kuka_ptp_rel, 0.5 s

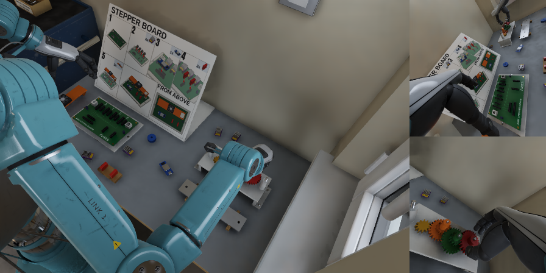R joints -32 40 36 104 38 -52 18, 297 -594 103, 3 -3 -100, 86 -51 4, 40, tips 15 19 124, 21 74 125, 4 75 125. L joints 39 20 -59 119 33 -80 18, 367 -15 180, 0 0 -100, -59 80 0, 96, tips 15 12 123, 21 -106 124, 4 -106 125. Torso joints 406. Base. Camera -119 -539 786, 57 12 -81, 31 -95 7

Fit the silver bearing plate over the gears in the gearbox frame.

R: PTP_REL {A1 -0.69, A2 1.36, A3 3.80, A4 4.70, A5 0.30, A6 -8.26, A7 4.98}
R: GRIP(46.2)
R: SET_thumb({thumb_x 0.2, thumb_y -2.5, thumb_z -0.1})
R: SET_index({index_x 0.0, index_y 2.2, index_z 0.0})
R: SET_middle({middle_x 0.0, middle_y 2.1, middle_z 0.0})
L: PTP_REL {A1 -0.02, A2 0.03, A3 0.00, A4 0.07, A5 -0.01, A6 -0.01, A7 0.02}
